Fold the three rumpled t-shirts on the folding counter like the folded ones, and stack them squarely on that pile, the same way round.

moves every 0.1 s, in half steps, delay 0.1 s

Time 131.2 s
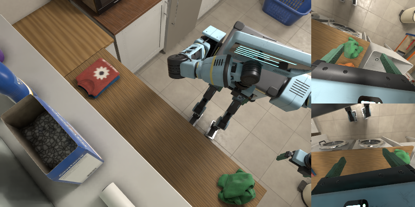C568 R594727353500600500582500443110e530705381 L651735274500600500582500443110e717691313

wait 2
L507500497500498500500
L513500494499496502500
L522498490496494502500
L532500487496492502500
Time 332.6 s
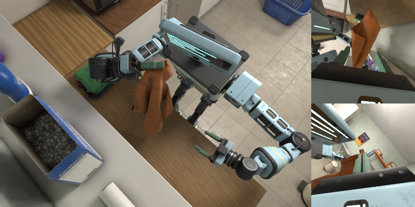C568 R511645343599486496485407467002e472714390 L554732303423521560438500421075e665741299

hold
hold
hold
hold
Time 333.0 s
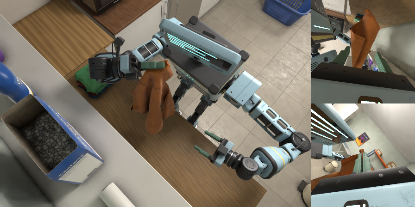C568 R511645343599486496485407467002e472714390 L554732303423521560438500421075e665741299

hold
hold
hold
hold
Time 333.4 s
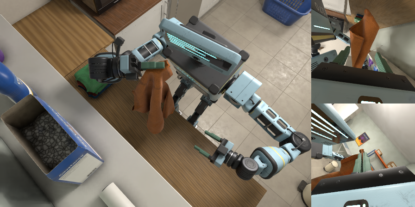C568 R511645343599486496485407467002e472714390 L554732303423521560438500421075e665741299

hold
hold
hold
hold
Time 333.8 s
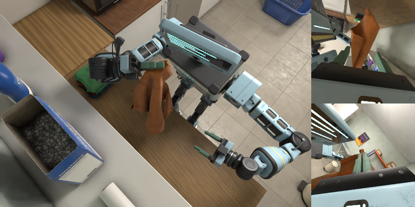C568 R511645343599486496485407467002e472714390 L554732303423521560438500421075e665741299

hold
hold
hold
hold
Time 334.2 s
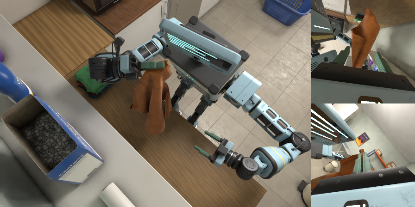C568 R511645343599486496485407467002e472714390 L554732303423521560438500421075e665741299

hold
hold
hold
hold
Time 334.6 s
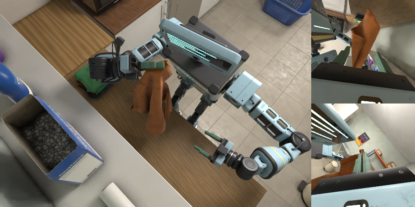C568 R511645343599486496485407467002e472714390 L554732303423521560438500421075e665741299

hold
hold
hold
hold
